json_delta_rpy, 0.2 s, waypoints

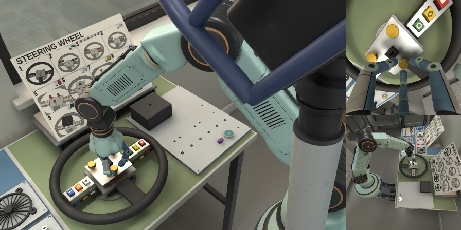R 456 197 95, 0 0 -100, -99 -15 0, 28, tips 0 -22 147, 19 11 147, -19 11 147. Base. Camera -84 494 823, 51 -53 -68, -75 -66 -5

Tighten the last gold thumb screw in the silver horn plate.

{"arm": {"position": {"x": 0.0, "y": 0.0, "z": -3.0}, "thumb": {"thumb_x": 0.0, "thumb_y": -0.1, "thumb_z": 0.0}, "index": {"index_x": -0.5, "index_y": -0.3, "index_z": -0.3}, "middle": {"middle_x": 0.1, "middle_y": 0.0, "middle_z": 0.0}}, "base": {"forward": 0.0, "left": -0.1, "turn_left": 0.0}}
